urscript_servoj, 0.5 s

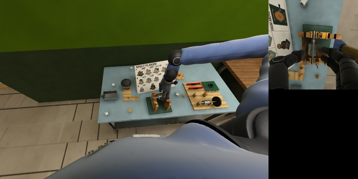R joints 86 62 -112 132 -72 -19 -18, 493 -334 169, 1 -1 -100, -100 7 -1, 49, tips 0 -37 176, 15 35 178, -15 36 178. Torso joints 929. Base. Camera 124 -23 897, 53 -11 -84, -20 -98 0
servoj([1.4940, 1.0768, -1.9486, 2.2979, -1.2593, -0.3315, -0.3184])
rq_move(172)
set_thumb([0.000, -0.037, 0.176])
set_index([0.015, 0.035, 0.178])
set_middle([-0.015, 0.036, 0.178])
set_torso([0.929])
set_base([0.000, 0.000, 0.0000])

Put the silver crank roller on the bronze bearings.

servoj([1.6300, 1.0846, -1.9790, 2.3570, -1.3059, -0.2381, -0.2595])
set_thumb([0.000, -0.037, 0.177])
set_middle([-0.015, 0.035, 0.178])
